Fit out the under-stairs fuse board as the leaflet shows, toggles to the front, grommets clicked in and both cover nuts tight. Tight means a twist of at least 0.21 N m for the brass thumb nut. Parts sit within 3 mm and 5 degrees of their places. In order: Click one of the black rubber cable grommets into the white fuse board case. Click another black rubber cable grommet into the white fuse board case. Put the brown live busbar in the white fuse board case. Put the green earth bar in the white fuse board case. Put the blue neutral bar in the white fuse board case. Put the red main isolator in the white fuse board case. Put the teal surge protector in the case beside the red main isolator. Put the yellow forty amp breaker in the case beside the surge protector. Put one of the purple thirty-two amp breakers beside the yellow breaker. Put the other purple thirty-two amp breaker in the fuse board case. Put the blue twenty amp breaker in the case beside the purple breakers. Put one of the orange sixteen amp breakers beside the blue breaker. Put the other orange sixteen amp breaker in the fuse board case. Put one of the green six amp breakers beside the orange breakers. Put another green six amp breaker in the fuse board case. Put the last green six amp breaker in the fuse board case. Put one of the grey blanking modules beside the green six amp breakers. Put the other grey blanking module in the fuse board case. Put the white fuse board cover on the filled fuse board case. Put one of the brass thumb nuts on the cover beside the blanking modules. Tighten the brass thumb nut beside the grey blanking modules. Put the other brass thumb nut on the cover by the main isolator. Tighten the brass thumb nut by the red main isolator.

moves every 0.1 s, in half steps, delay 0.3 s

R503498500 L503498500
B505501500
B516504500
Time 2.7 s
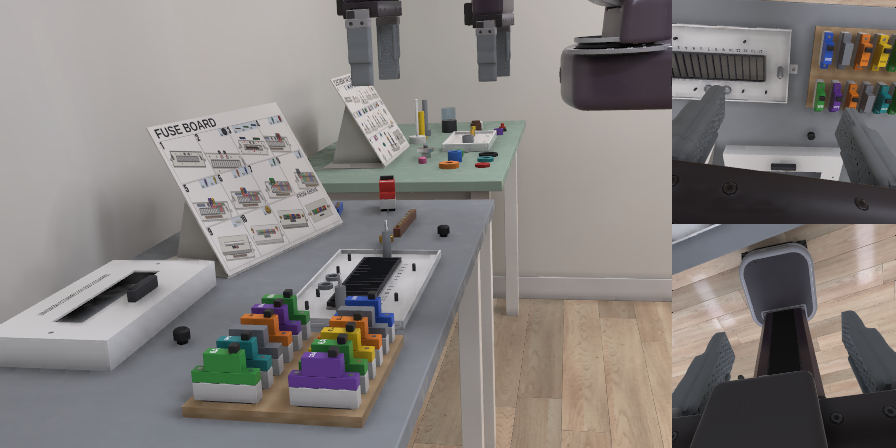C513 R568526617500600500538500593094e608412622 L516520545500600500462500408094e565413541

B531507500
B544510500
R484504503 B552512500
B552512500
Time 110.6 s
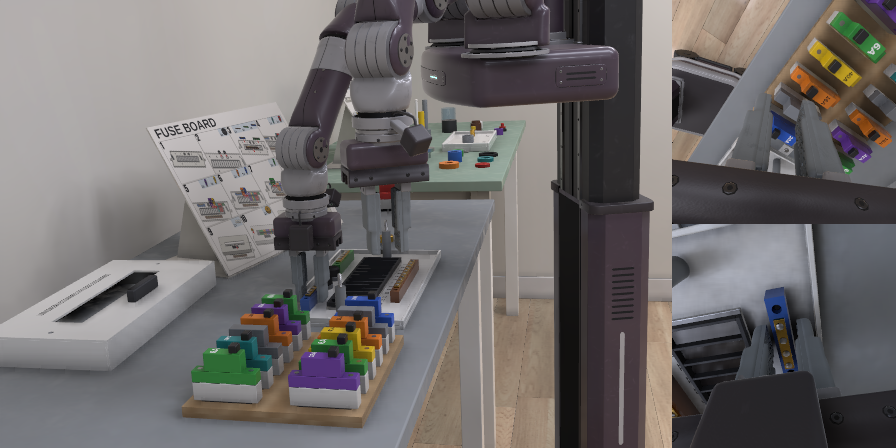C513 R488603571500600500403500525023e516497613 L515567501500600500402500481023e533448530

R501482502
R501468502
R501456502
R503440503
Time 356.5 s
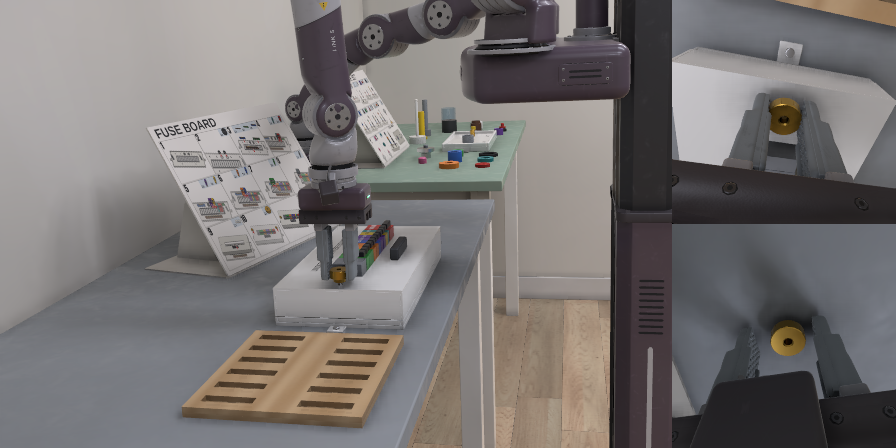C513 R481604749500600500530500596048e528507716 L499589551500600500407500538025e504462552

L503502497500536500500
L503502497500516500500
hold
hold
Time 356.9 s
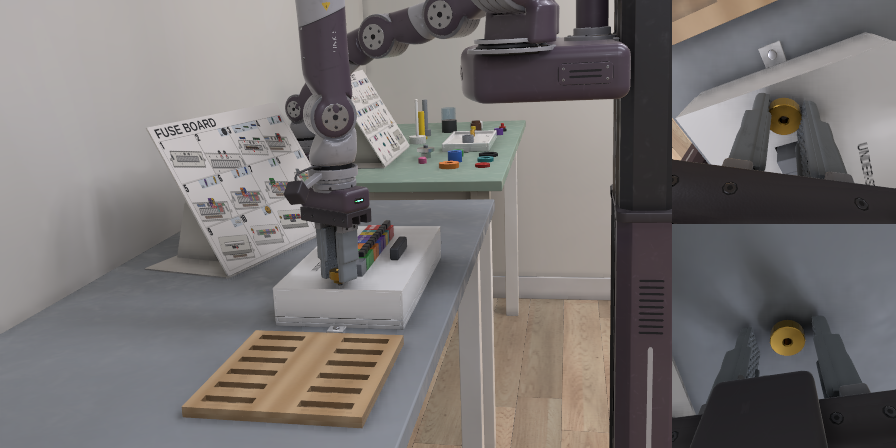C513 R481604749500600500530500596048e528507716 L499589551500600500432500573025e506462553

L503502497500500500504
hold
hold
hold
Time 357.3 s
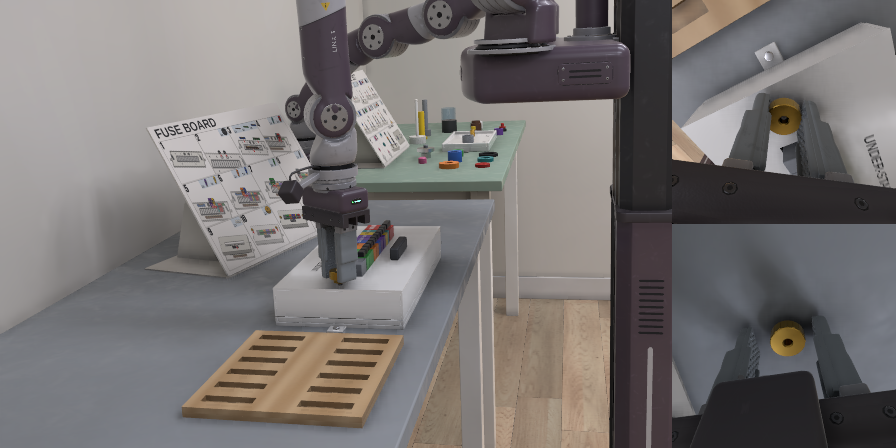C513 R481604749500600500530500596048e528507716 L499589551500600500438500578025e507462553

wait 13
L503502497500502500500
L503502497500512500500
L503502497500524500500
L503502497500530500500
L503502497500530500500
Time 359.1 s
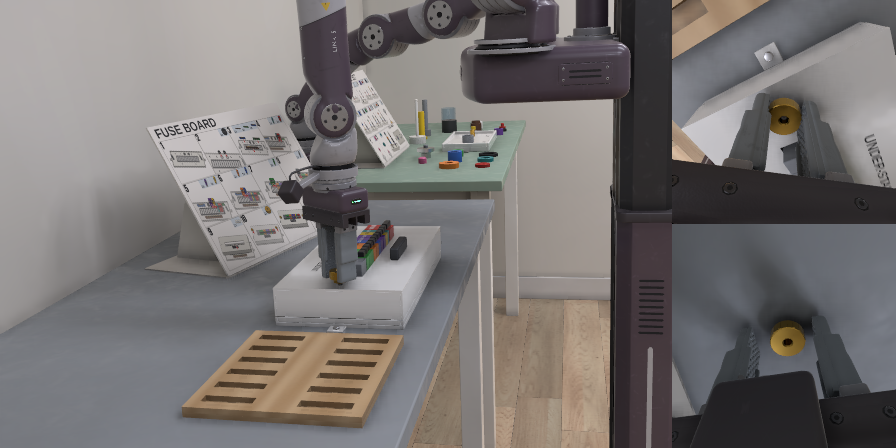C513 R481604749500600500530500596048e528507716 L499589551499600500439500579025e507462553

L503502497500530500500
L503502497500530500500
L503502497500532500500
L503502497500532500500
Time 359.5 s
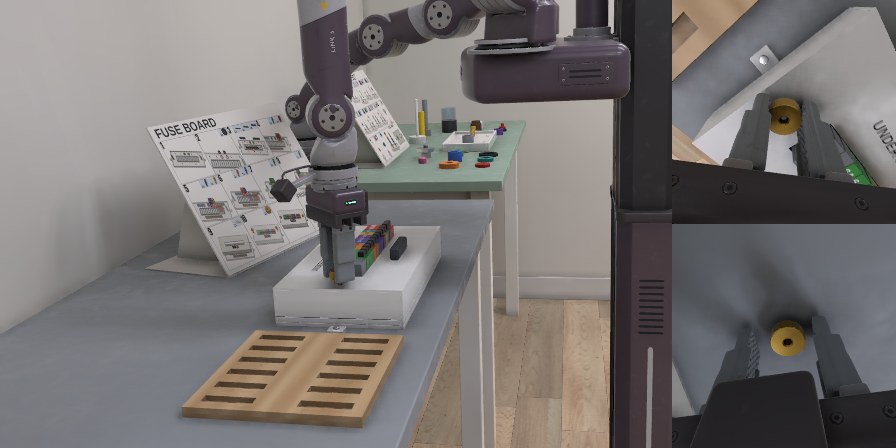C513 R481604749500600500530500596048e528507716 L499589551499600500458500591025e507462553

L503502497500530500500
L503502497500530500500
L503502497499532498500
L503502497499532498500
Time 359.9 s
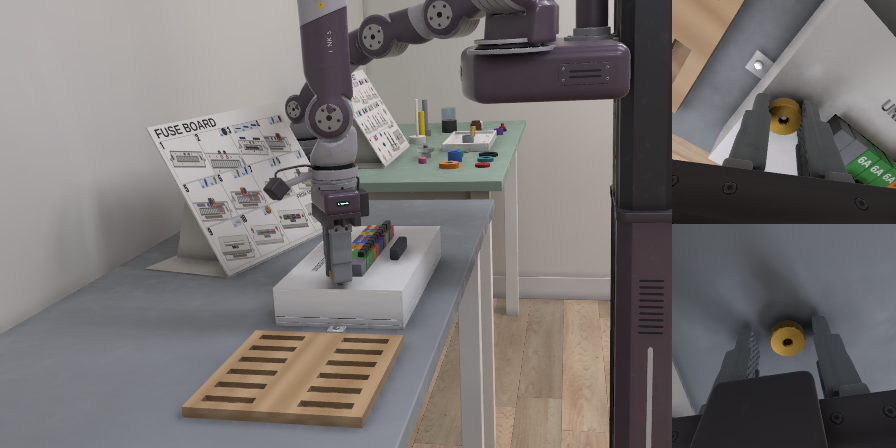C513 R481604749500600500530500596048e528507716 L499589551499600500481500598025e507462553

L503502497500532500500
L503502497500530500500
L503502497500530500500
L503502497500530500500
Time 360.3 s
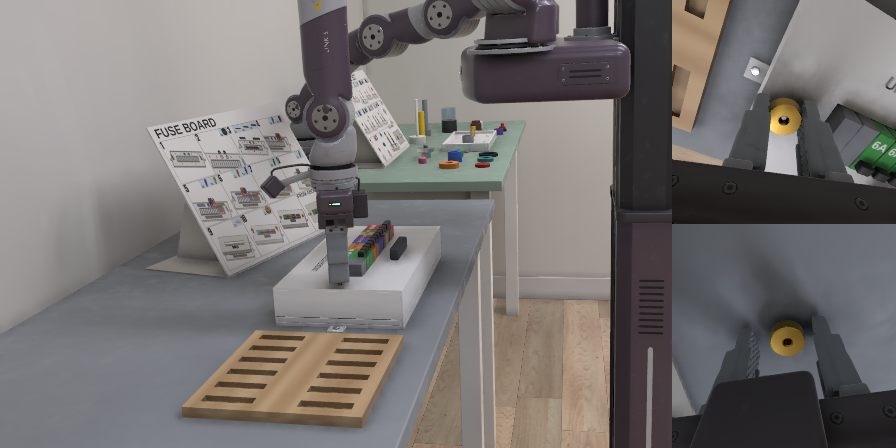C513 R481604749500600500530500596048e528507716 L499589551500600500501500600025e507462554

L503502497500532500500
L503502497500528500500
L503502497500516500500
L503502497500506500500
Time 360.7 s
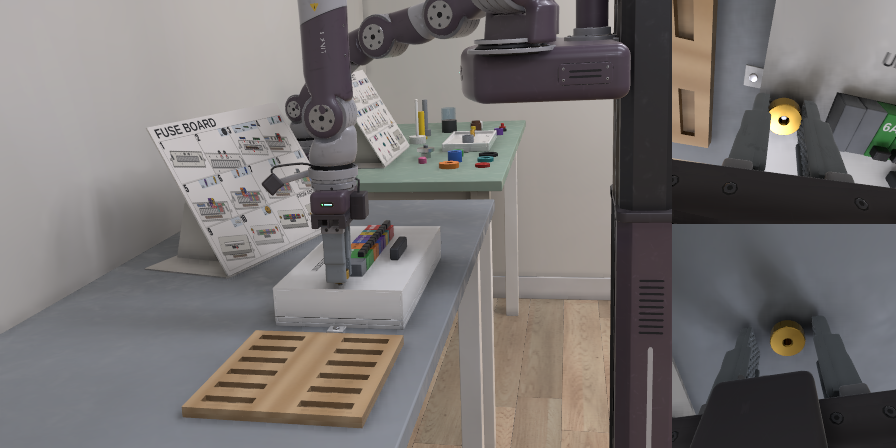C513 R481604749500600500530500596048e528507716 L499589551499600500523500597025e507462554

hold
hold
L503502497500506500500
L503502497500530500500
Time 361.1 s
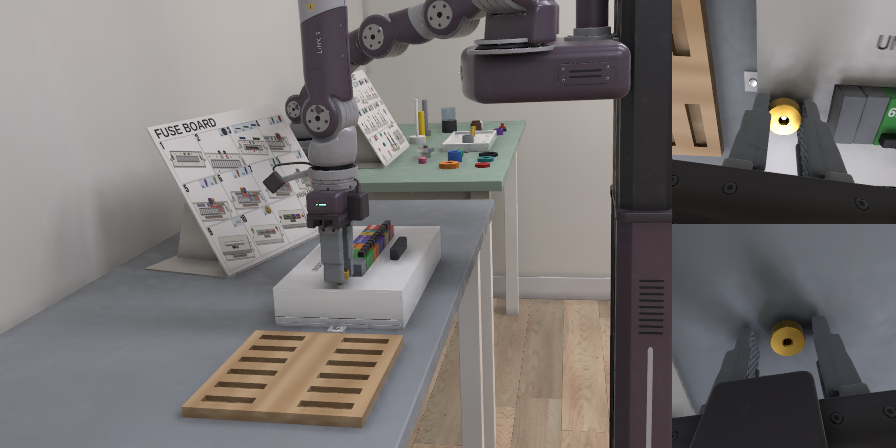C513 R481604749500600500530500596048e528507716 L499589551499600500537500593025e508462554

L503502497500556500500
L503502497500568500500
L503502497500572500500
L503502497500572500500
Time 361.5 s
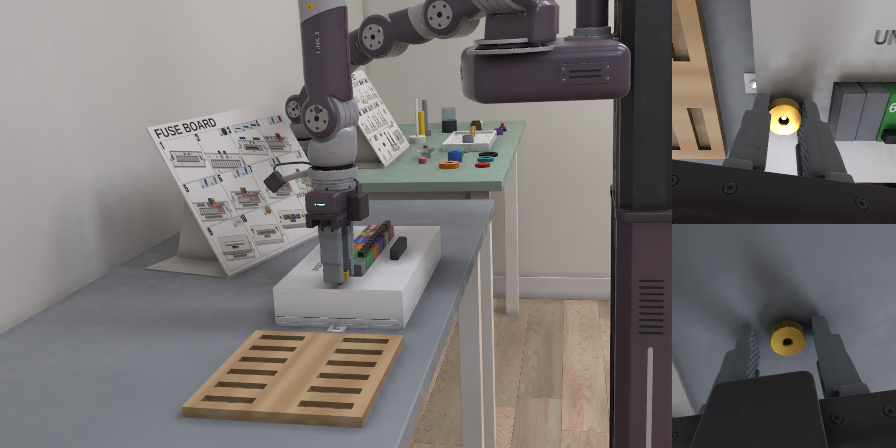C513 R481604749500600500530500596048e528507716 L499589551499600500545500589025e508462554

L503502497498570501500
L503502497498568501500
L503502497499564498500
L503502497499562498500
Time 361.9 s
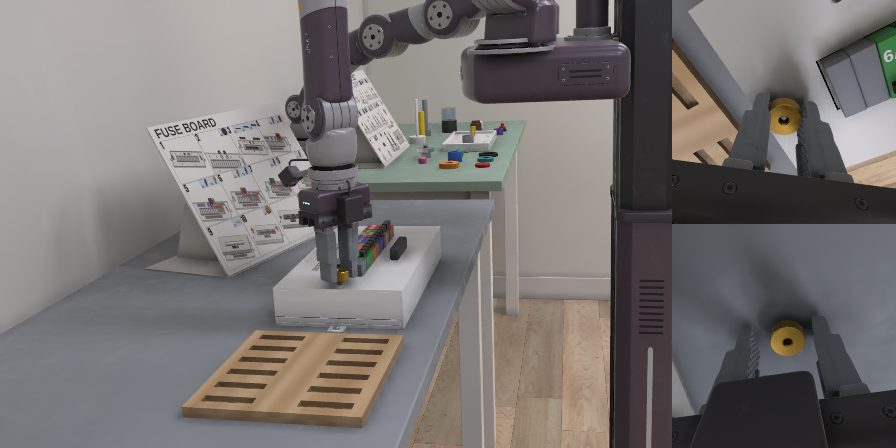C513 R481604749500600500530500596048e528507716 L499589551500600501583500555025e508462554

L503502497500564500500
L503502497500562500500
L503502497500562500500
L503502497500554500500
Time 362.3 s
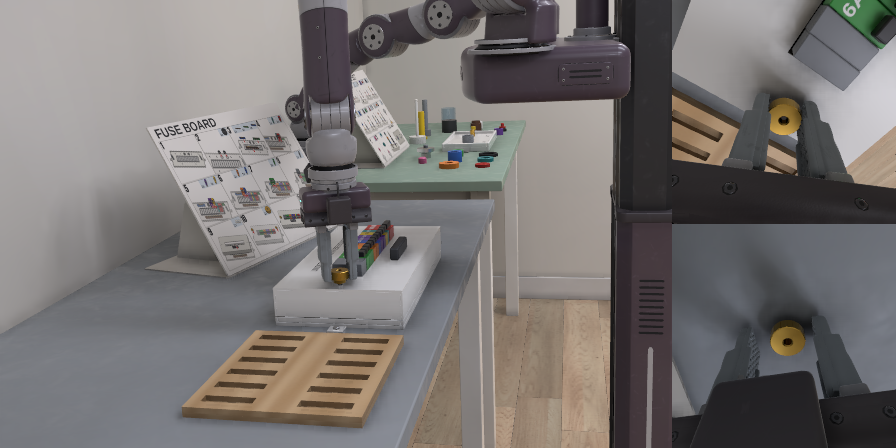C513 R481604749500600500530500596048e528507716 L499589551500600500599500510025e508463554

L503500497498530501500
hold
hold
L502500499500500500514
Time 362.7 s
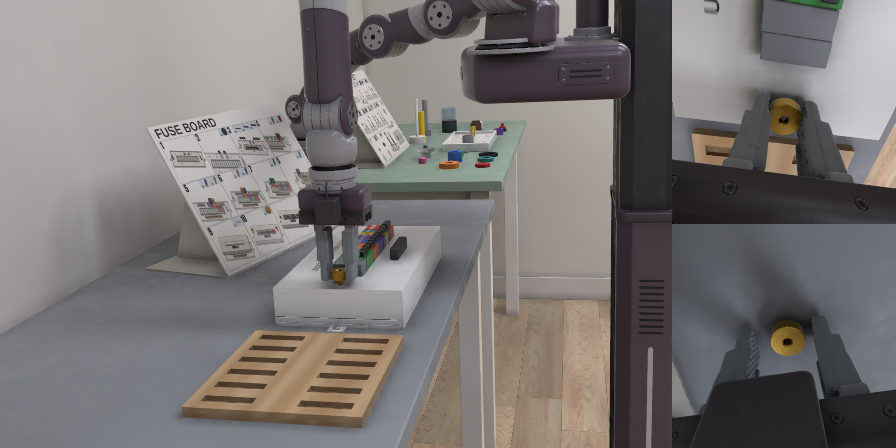C513 R481604749500600500530500596048e528507716 L499589551500600501594500467025e508463554

hold
hold
L503498500
hold
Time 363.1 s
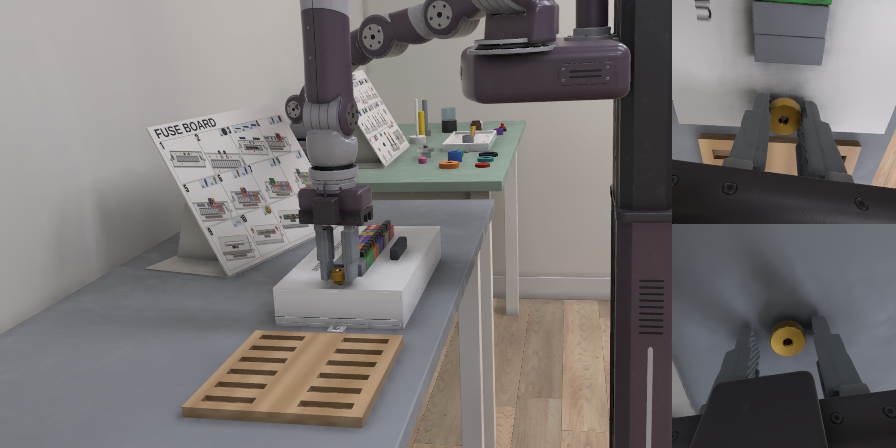C513 R481604749500600500530500596048e528507716 L499589551500600500593501463038e508463554

hold
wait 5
L503500500500490500500
L503500500500466500500
L503498500500446500500
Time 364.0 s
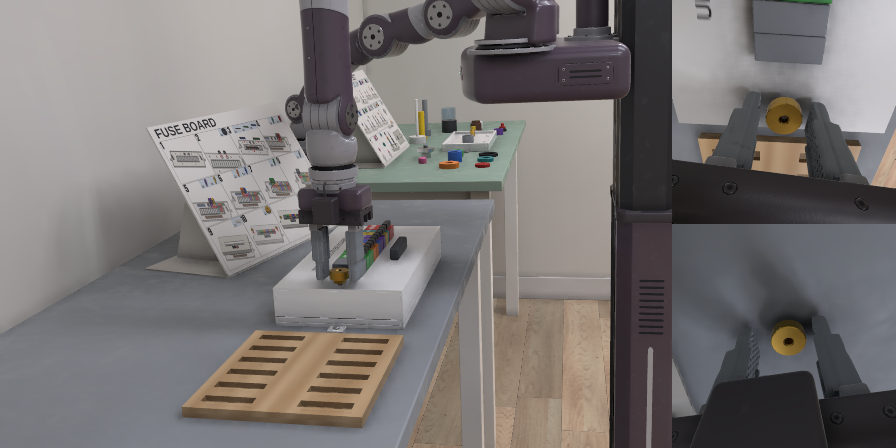C513 R481604749500600500530500596048e528507716 L499589551500600500593500463039e508463554

L503498500500438500500
L502498499500436500500
L502500499501436502500
L503500500501438502500
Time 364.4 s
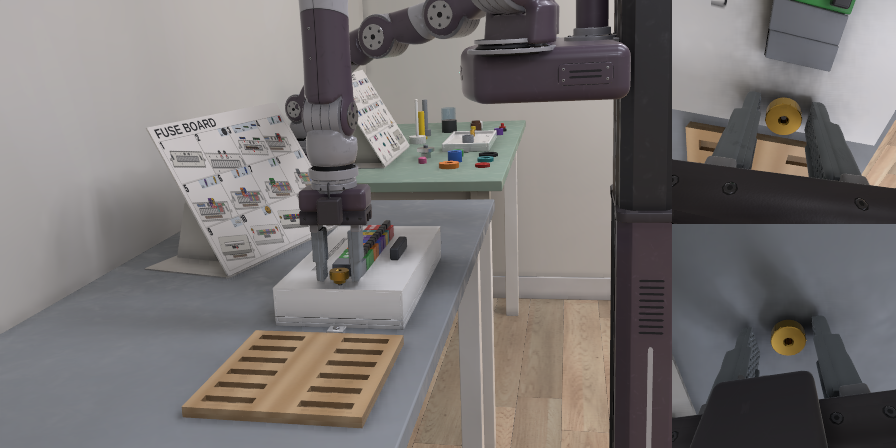C513 R481604749500600500530500596048e528507716 L499589551500600500599500484039e508463554

L503498500500438500500
L500498500500438500500
L500500500500438500500
L502498499500436500500
